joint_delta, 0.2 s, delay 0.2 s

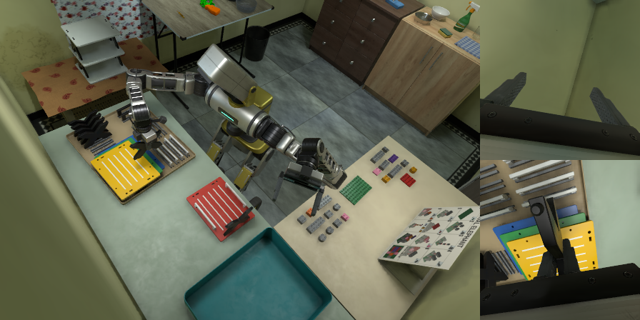R joints 98 44 -79 103 99 -105 68, 428 -181 176, 0 0 -100, 12 99 0, 12. L joints 145 91 -86 115 -117 80 -146, 392 490 482, 93 34 -17, -34 94 0, 110. Torso joints 302. Base. Camera 875 558 1268, -51 -30 -81, -64 76 12

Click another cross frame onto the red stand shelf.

R497360493524509531674488 L499501499501500499500500
